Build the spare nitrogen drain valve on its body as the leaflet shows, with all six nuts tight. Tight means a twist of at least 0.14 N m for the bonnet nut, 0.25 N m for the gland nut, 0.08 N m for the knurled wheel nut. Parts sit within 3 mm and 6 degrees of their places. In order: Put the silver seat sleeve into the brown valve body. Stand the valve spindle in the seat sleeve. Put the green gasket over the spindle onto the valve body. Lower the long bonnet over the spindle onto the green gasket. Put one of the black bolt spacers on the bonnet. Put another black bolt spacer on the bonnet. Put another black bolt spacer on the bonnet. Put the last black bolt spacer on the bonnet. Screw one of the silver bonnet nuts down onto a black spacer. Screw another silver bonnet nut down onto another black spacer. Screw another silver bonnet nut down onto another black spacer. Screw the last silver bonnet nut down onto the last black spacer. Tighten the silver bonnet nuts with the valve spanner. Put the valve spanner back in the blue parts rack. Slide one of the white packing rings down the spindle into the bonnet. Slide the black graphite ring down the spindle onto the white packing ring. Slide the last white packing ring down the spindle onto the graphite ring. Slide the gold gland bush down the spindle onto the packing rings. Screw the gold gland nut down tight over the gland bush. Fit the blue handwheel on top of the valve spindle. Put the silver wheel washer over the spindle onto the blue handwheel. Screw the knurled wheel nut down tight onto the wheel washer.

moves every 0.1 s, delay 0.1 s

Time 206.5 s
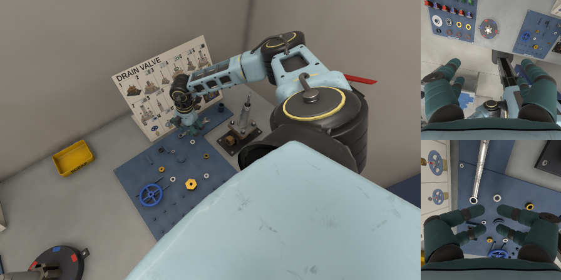C558 R474664361499600499582500442016t519484609i519516609m481516609r481484609e540570348 L397520239500600500561500579100t519558631i519442631m481442631r481558631e417498172 E448558

R470526475502504500500
R477524481
R486519488
R493515493
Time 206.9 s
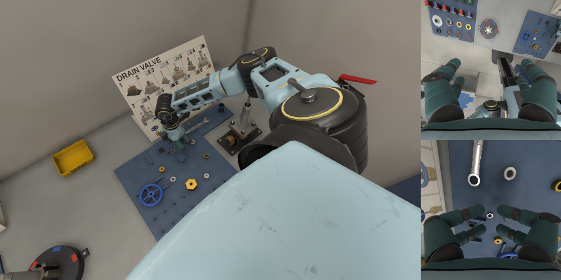C558 R465673354500600500579500439016t519484609i519516609m481516609r481484609e530577346 L397520239500600500561500579100t519558631i519442631m481442631r481558631e417498172 E448558

R497509497
R499505499
R500502499
hold
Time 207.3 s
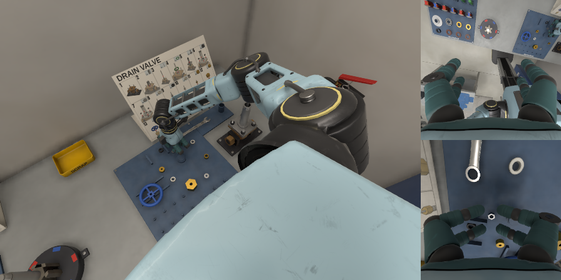C558 R464675353500600500579500439016t519484609i519516609m481516609r481484609e528578345 L397520239500600500561500579100t519558631i519442631m481442631r481558631e417498172 E448558

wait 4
R501500500
R502500500
hold
hold
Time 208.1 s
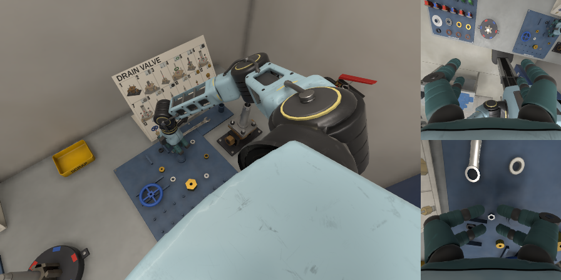C558 R464676353500600500579501439016t519484609i519516609m481516609r481484609e528578345 L397520239500600500561500579100t519558631i519442631m481442631r481558631e417498172 E448558

hold
R502506500
R503513500t500502498i500497498m500497498r500503498
R503517500t500501500i500500501m500499500r500501500
R502514500t500502499i500498499m500497499r500502499
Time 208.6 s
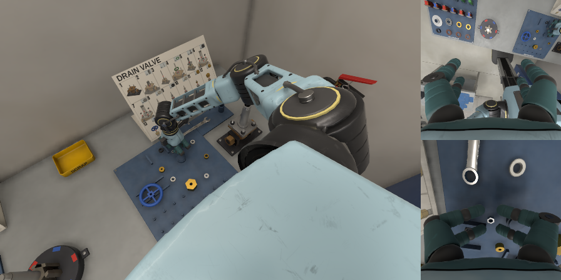C558 R465679354500600500579500439014t519485608i519515608m481514608r481486608e527580344 L397520239500600500561500579100t519558631i519442631m481442631r481558631e417498172 E448558

R502508500t500500501i500500501m500500501r500499501
hold
R501501499
hold
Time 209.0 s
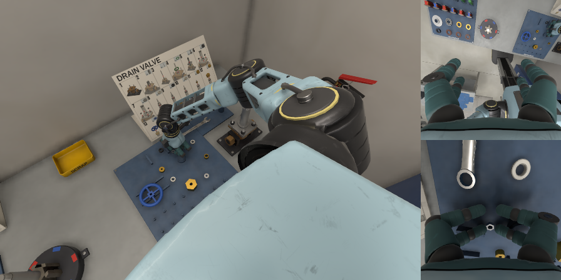C558 R465682354500600500579500439014t519485609i519515609m481514609r481485609e527581343 L397520239500600500561500579100t519558631i519442631m481442631r481558631e417498172 E448558

hold
Rt500505500i500495500m500495500r500505500
hold
Rt500505500i500495500m500495500r500505500
Rt500505500i500495500m500500499r500500499
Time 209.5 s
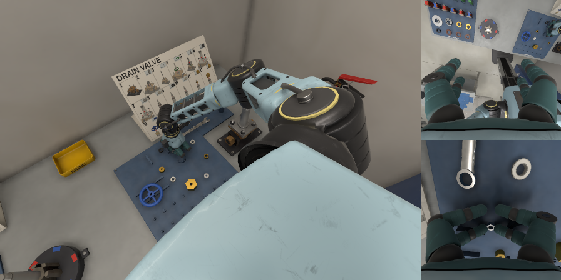C558 R465682354500600500579501439006t519489609i519511609m481511609r481488609e526581343 L397520239500600500561500579100t519558631i519442631m481442631r481558631e417498172 E448558

Rt500505500i500495500m500501500r500499500
Rt500505500i500495500
Rt500500499i500500499m500498499r500501499
Rt500501498i500498498m500496498r500504498
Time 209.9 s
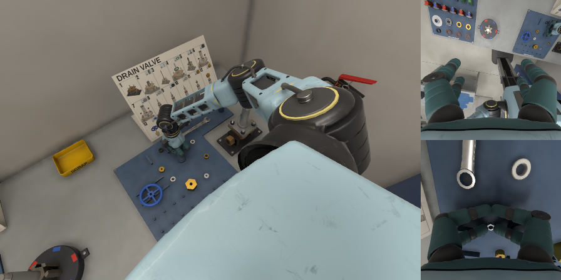C558 R465682354500600500579501439000t519494610i519507610m481512609r481488609e526581343 L397520239500600500561500579100t519558631i519442631m481442631r481558631e417498173 E448558

Rt500500498i500499498r500503498
Rt500501499i500498498r500504498
Ri500499499m500498499r500502500
Rr500502500
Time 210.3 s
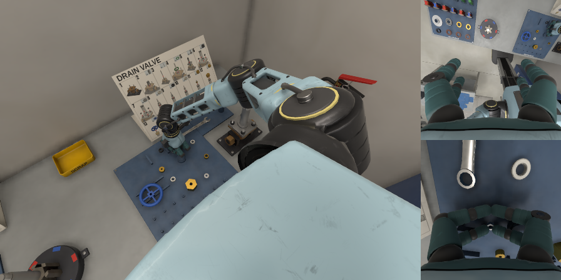C558 R465682354499600500579501439000t519493608i519507608m481510608r481490608e526581343 L397520239500600500561500579100t519558631i519442631m481442631r481558631e417498173 E448558

R501498499
R501491499
R502482500
R506471502500496500500
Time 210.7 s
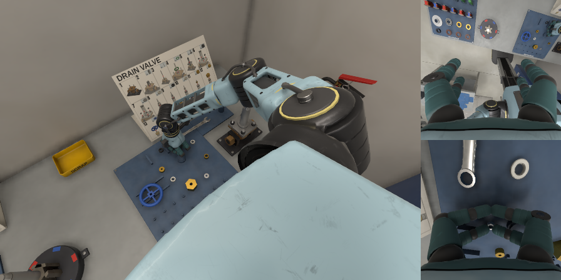C558 R465679354499600500579501439000t519493608i519507608m481509608r481490609e528580344 L397520239500600500561500579100t519558631i519442631m481442631r481558631e417498172 E448558

R513463505500489500500
R523456509500476500500
R533452513500463500500
R540451516500452499500
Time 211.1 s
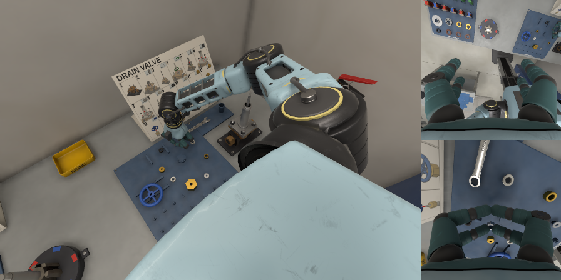C558 R472665357499600501592501461000t519493608i519507608m481509608r481490609e539571348 L397520239500600500561500579100t519558631i519442631m481442631r481558631e417498172 E448558

R544453517499446499500
R546457517499443499500
R548461517499442499500
R549466517499442500500
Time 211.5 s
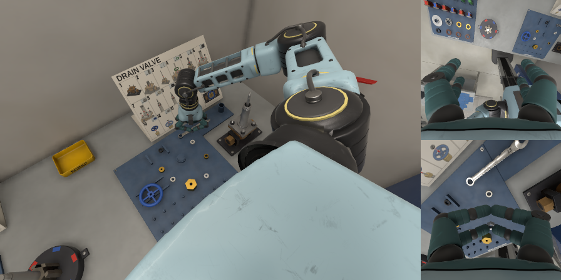C558 R488649363499600500596501527000t519493608i519507608m481509608r481490609e555560347 L397520239500600500561500579100t519558631i519442631m481442631r481558631e417498172 E448558

R552471517499444500500
R553477517500448500500
R552485516500454499500
R547496513500462499500
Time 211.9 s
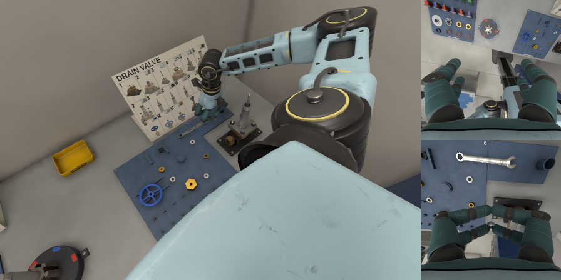C558 R506640369499600500560501580000t519493608i519507608m481509608r481490609e570552342 L397520239500600500561500579100t519558631i519442631m481442631r481558631e417498173 E448558

R540505511500471499500
R531514508500480499500
R521518505500488500500
R512518502
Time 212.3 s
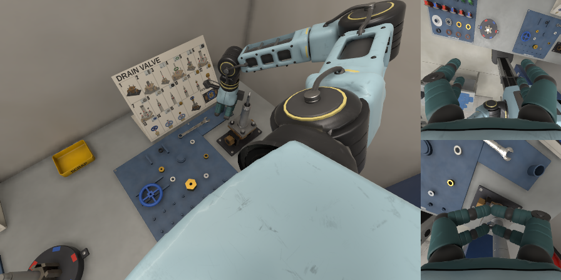C558 R517644373499600499535501594000t519493608i519507608m481509608r481490609e574549339 L397520239500600500561500579100t519558631i519442631m481442631r481558631e417498173 E448558

R505514499
R502509499
R500505498
hold
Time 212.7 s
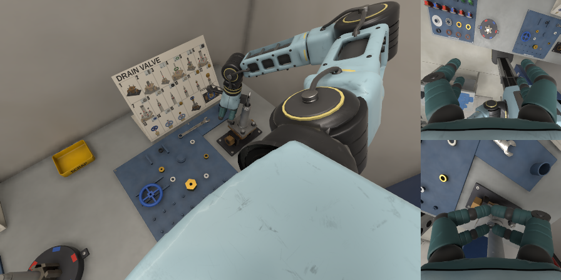C558 R519649373499600499534501594000t519493608i519507608m481509608r481490609e573550340 L397520239500600500561500579100t519558631i519442631m481442631r481558631e417498173 E448558

hold
R501500499
hold
hold
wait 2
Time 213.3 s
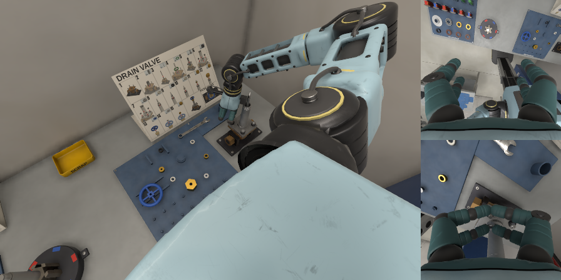C558 R519649373499600499534501594000t519493608i519507608m481509608r481490609e573550340 L397520239500600500561500579100t519558631i519442631m481442631r481558631e417498173 E448558

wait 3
R499504498
R498510498
R498512498
R499511499
R500508499
